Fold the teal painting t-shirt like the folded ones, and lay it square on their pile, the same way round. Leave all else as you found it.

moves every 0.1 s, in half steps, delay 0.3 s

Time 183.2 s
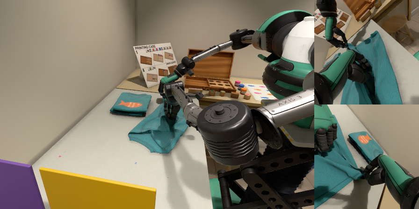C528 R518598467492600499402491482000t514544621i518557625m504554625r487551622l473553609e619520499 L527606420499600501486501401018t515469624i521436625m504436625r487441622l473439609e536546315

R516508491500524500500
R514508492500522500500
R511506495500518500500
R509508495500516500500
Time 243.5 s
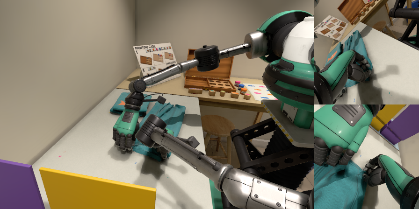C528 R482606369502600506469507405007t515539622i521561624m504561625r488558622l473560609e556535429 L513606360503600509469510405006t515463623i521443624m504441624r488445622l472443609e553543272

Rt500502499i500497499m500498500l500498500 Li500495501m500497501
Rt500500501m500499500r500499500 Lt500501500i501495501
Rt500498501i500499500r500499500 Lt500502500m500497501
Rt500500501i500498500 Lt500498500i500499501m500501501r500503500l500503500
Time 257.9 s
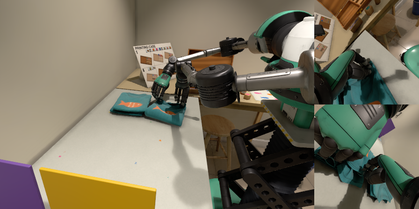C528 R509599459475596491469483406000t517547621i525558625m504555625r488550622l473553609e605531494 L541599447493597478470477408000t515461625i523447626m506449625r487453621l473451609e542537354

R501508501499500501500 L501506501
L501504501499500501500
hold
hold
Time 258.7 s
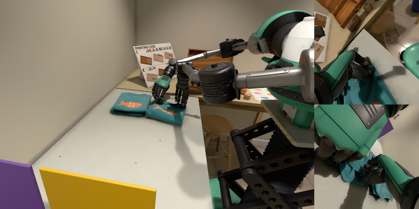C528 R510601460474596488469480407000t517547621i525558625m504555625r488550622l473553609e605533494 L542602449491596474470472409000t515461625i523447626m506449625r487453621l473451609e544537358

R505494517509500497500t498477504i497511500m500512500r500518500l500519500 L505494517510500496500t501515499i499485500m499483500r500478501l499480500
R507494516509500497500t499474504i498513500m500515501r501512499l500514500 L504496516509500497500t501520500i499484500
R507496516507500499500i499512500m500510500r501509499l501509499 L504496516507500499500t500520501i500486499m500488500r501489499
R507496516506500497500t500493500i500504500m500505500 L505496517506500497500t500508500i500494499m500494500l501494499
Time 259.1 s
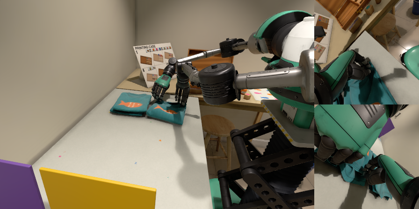C528 R510601462475596490469483406001t516544621i522559625m504559625r487560622l472562610e605532494 L542601451493597478470477408002t514460623i521442626m504443625r487443622l470441610e545538358

R506496519507500496500 L508494520506500497500t500501500i500499499m500497500
R506494521509500497500t500501500i500499500 L509492522509500497500t500498500i500501500
R505488517509500497500 L508488517511500498500
R504484510509500497500 L508484512511500498500
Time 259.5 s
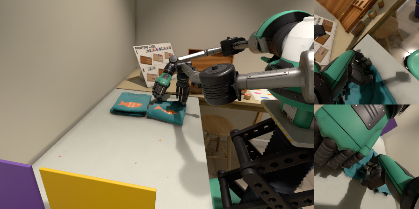C528 R512600466477597495469488406035t515522625i521572625m504571625r488572621l473574609e606530495 L544600455495598482469482407037t515480624i521428625m504428625r488429621l472428609e546538359

R501476507507500496500 L507476510510500496500
R500468506506500495500 L505470509509500497500e489490491
R500466503506500495500 L504466504509500497500e483480488
R500466503504500496500 L504466502507500499500e482476487
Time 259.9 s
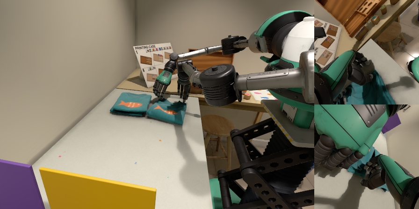C528 R513597469479598502469495405034t515522625i521571625m504572625r488572621l473574609e607529495 L545598459497599490469489406035t515478624i521429625m504428625r488428621l472426609e546539359

R499468501502500496500 L501470499506500497500e486482491
R499476499 L500478500
R499488499 L499486501501500499500
R500496500
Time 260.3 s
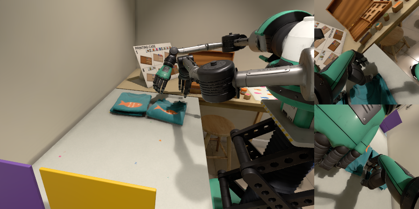C528 R513590471482598505468499405034t515522625i521571625m504572625r488572621l473574609e607526496 L546590460498600496469495405035t515478624i521429625m504428625r488428621l472426609e543535357

hold
hold
L500498492t500496500i500504500m500504500r500504500l500504500
L498498483t501491499m500502500
L494498476503500500500t500499500i500501500r500501500l500502500
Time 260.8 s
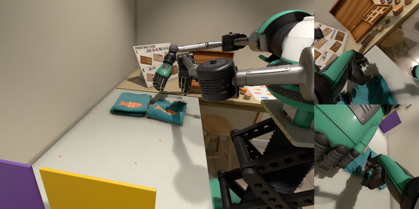C528 R513588470483598505469499405034t515522625i521571625m504572625r488572621l473574609e607525496 L546588460499600497469497405035t515478624i521429625m504428625r488428621l472426609e542534356

L492498471t500497500i500502500m500501500r500501500l500501500
L490498466t501487497i500508499m500505499
L489496461501500499500t500499500i500501500m500501500
L484496457t499504501m500501500
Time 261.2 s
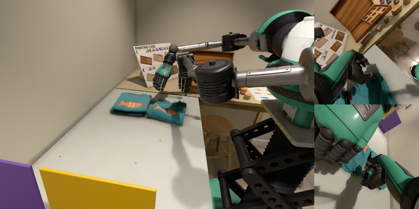C528 R513588470483598505469499405034t515522625i521571625m504572625r488572621l473574609e607525496 L546588457499600498469498405026t516472624i521432625m504430625r488432621l472430609e540535353

L480496453501500499500m500499501
L479496454
L477496455e485496454
L470498457500500500500t500501500e487494457
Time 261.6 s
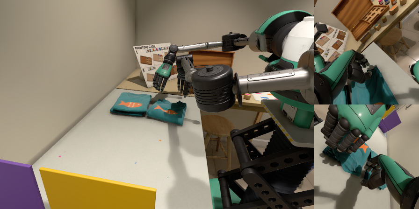C528 R513588470483598505469499405034t515522625i521571625m504572625r488572621l473574609e607525496 L543587449499600499469499405021t515470624i521434625m504433625r488432621l472430609e537536344

L462500459e491498462
L453502462
L445508461
L439508467
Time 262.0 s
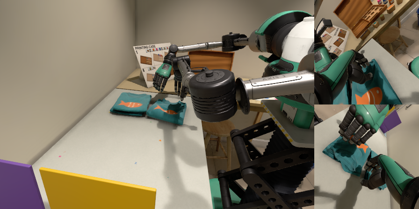C528 R513588470483598505469499405034t515522625i521571625m504572625r488572621l473574609e607525496 L537587439499600500469500405026t515473624i521433625m504432626r488432621l472430609e533536333

L437506471
L444508476
L453510481
L461518487
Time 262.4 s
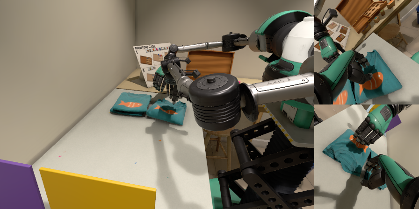C528 R513588470483598505469499405034t515522625i521571625m504572625r488572621l473574609e607525496 L526588431500600500469500405026t515474624i521433625m504432626r488432621l472430609e532537327

L471526492
L483536497
L490540501
L496536501
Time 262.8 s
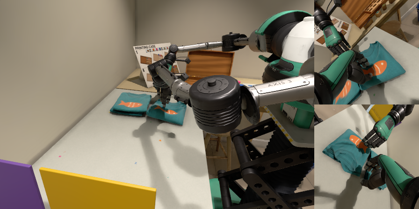C528 R513588470483598505469499405034t515522625i521571625m504572625r488572621l473574609e607525496 L515591427500600500469500405026t515474624i521433625m504432626r488432621l472430609e533538327

L501530501e504506504
L501524501
L499518501
L500510500
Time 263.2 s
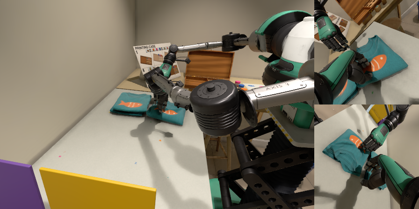C528 R513588470483598505469499405034t515522625i521571625m504572625r488572621l473574609e607525496 L512599427500600500469500405026t515474624i521433625m504432626r488432621l472430609e534541329

hold
hold
hold
hold
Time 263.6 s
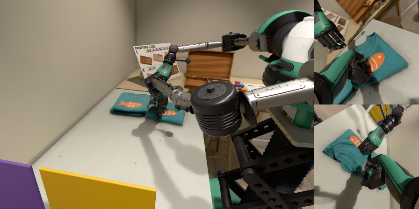C528 R513588470483598505469499405034t515522625i521571625m504572625r488572621l473574609e607525496 L512603427500600500469500405026t515474624i521433625m504432626r488432621l472430609e535542330

hold
L499504499
L496510498
L497514500501500499500
L499514499
hold
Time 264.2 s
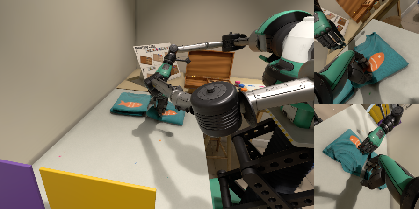C528 R513588470483598505469499405034t515522625i521571625m504572625r488572621l473574609e607525496 L512603427500600500469500405026t515474624i521433625m504432626r488432621l472430609e535542330

L499506499
Lm499499500
Lr500499501
Li500500501
hold
Lm500499501
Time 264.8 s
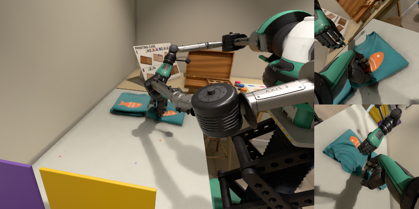C528 R513588470483598505469499405034t515522625i521571625m504572625r488572621l473574609e607525496 L512604427500600501469501405026t515474624i521433626m504433625r488432622l472430609e536543330

Lt501500500i500499500
L497500497t501506500i500493500m500493501r500493500l501495500
L499492499t501514500i500486500m500486501r500486500l501489500
L499480499t500517499i500482499m500483500r500484499l500489500
L500468500499500501500t500511500i500485499m500485500r500488499l500493500
L503460500t499503500i500497500m500494500r500498500l500497500
L506460503497500500500t500498500i500504500m500503500r500503500
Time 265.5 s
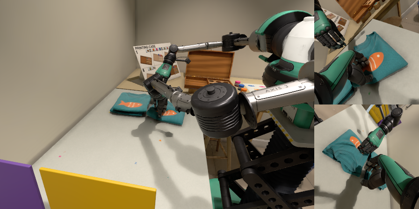C528 R513588470483598505469499405034t515522625i521571625m504572625r488572621l473574609e607525496 L512603427500600501469501405044t516482624i521424626m504423626r488422622l473422609e535543330

L510466505t500497500m500506500
L517476506i500503500r500502500
L529482514
L543484525
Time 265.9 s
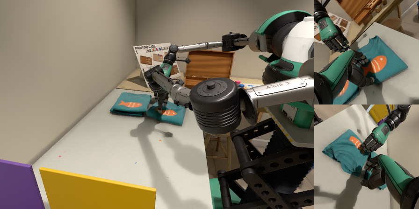C528 R513588470483598505469499405034t515522625i521571625m504572625r488572621l473574609e607525496 L512595427500600499469499405056t515488624i521418625m504416625r488418621l473417609e534540329

L557486534
L564490539e499492520
L561494539
L551496537
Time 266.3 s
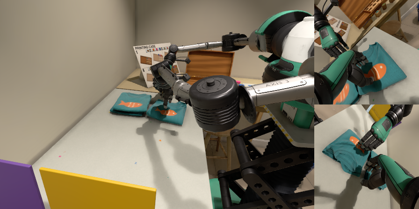C528 R513588470483598505469499405034t515522625i521571625m504572625r488572621l473574609e607525496 L520591431500600499469499405052t515487624i521420625m504419625r488419621l473417609e533538329

L543498537499500501500
L538500535497500503500
L534500536496500501500
L530500535496500501500
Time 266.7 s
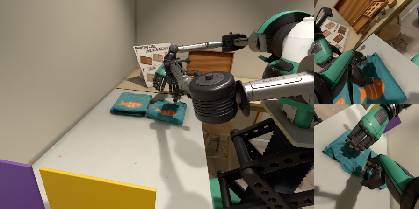C528 R513588470483598505469499405034t515522625i521571625m504572625r488572621l473574609e607525496 L532590439500600499469499405052t515487624i521420625m504419625r488419621l473417609e534537334

L527500532496500501500
L523502528496498501500
L516502523496500501500
L512502519
